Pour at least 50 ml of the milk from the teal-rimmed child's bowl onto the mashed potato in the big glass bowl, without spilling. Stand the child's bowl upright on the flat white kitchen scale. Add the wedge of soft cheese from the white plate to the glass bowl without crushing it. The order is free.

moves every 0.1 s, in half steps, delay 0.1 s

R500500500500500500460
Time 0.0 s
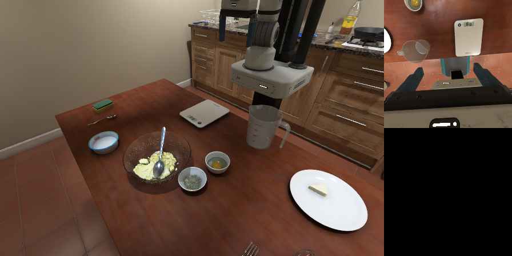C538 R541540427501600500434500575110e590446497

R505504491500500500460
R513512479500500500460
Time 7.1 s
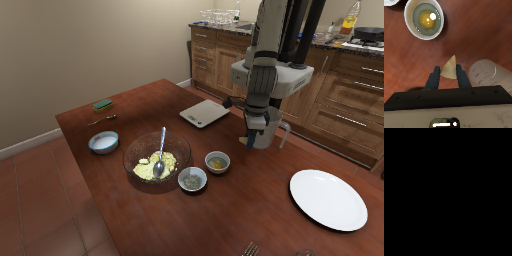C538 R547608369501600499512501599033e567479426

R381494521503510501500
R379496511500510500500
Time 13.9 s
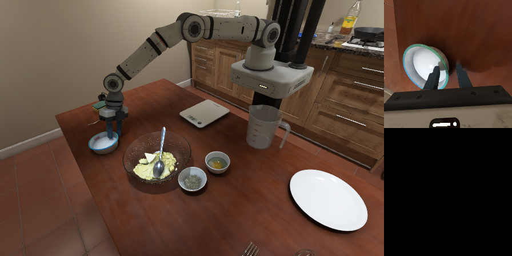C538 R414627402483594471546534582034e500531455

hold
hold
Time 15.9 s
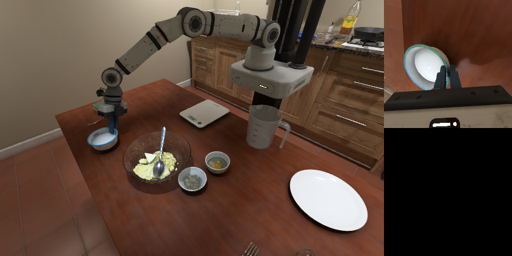C538 R415619402484594471544534583007e501525456

R563416489507474501500
R579430487507472501500
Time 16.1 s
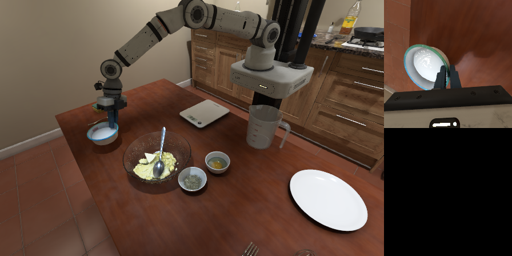C538 R418611401485595471539532586007e503516456

R594452483507472501500
R605470482506472500500
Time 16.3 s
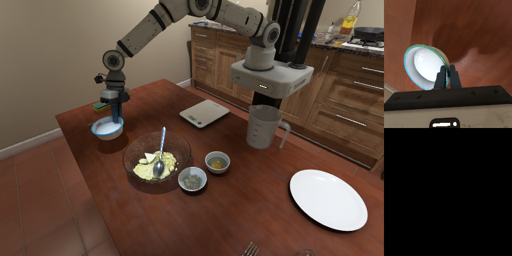C538 R426603400487595472530530590007e508506455

R609488481507472501500
R609496481507472501500
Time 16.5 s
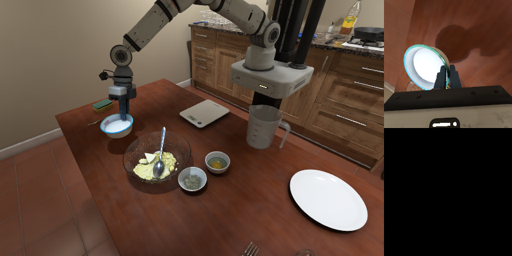C538 R436600399489596473521528594007e513498454

R605500481507474501500
R597500484505476502500
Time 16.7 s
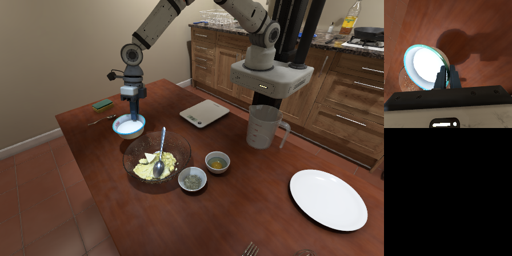C538 R444600397491596474514527595007e518491453

R583502487504480500500
R569504489503486501500
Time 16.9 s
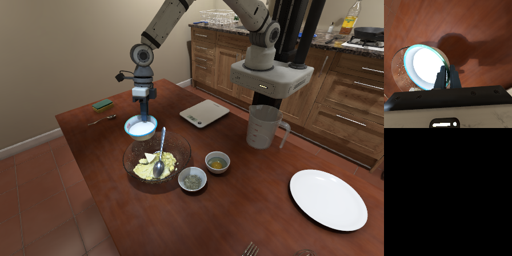C538 R457600395492597476503524597007e523487451

R546506492502492499500
R530506494
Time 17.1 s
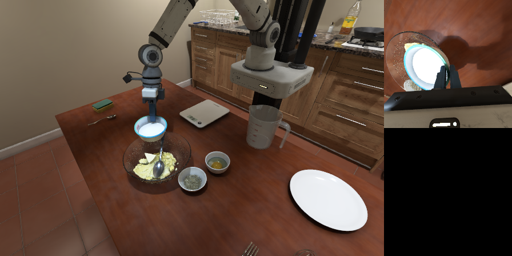C538 R464600394493597477498523597007e526484450

hold
hold
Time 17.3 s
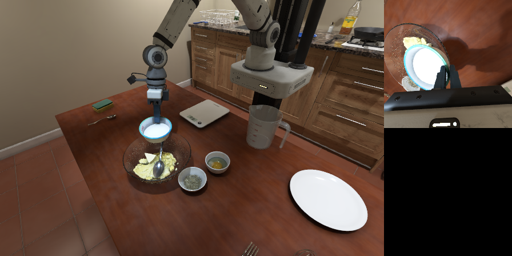C538 R468601393494597478496522597007e527483450

R500498500
hold
